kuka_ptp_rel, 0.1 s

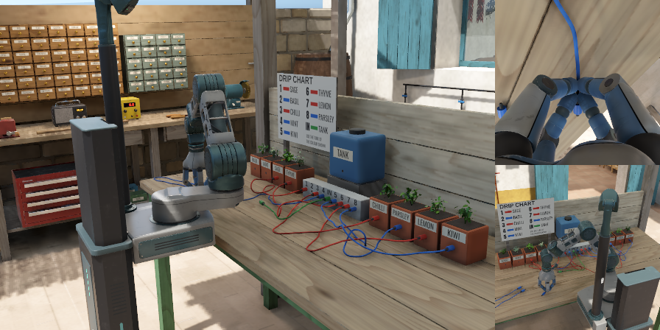R joints 17 -98 29 101 0 50 -88, 286 347 894, 0 0 -100, -98 20 0, 5, tips 0 -11 159, 12 0 159, 0 13 156, -13 0 156. Torso joints 588. Base. Camera -435 -1427 1466, 46 86 -24, 88 -48 -3

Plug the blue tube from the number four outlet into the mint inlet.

PTP_REL {A1 0.14, A2 0.54, A3 -0.39, A4 -0.26, A5 -0.02, A6 0.62, A7 0.31}
GRIP(0.0)
SET_thumb({thumb_x 0.0, thumb_y 2.0, thumb_z -0.4})
SET_index({index_x -2.2, index_y 0.0, index_z -0.8})
SET_middle({middle_x 0.0, middle_y -0.9, middle_z -0.6})
SET_ring({ring_x 1.4, ring_y 0.0, ring_z -1.0})
